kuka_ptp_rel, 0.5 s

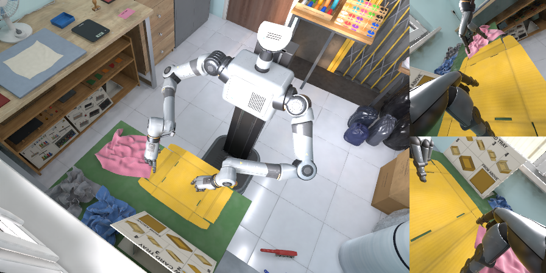R joints 6 55 -24 115 40 -57 20, 538 -270 55, -2 -1 -100, 94 33 -2, 69, tips 17 -13 122, 29 101 125, 6 44 75, -13 40 67. L joints 38 44 -59 109 54 -53 1, 512 14 42, -1 2 -100, -44 90 2, 71, tips 17 13 122, 29 -105 124, 6 -44 75, -13 -40 67. Torso joints 657. Base. Camera 959 192 1274, -49 -23 -84, -53 84 8

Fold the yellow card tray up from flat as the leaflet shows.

R: PTP_REL {A1 -2.40, A2 -2.11, A3 1.81, A4 -9.04, A5 -3.70, A6 5.06, A7 2.83}
R: GRIP(68.9)
L: PTP_REL {A1 -0.27, A2 -5.63, A3 -2.60, A4 -5.45, A5 -4.64, A6 2.11, A7 1.67}
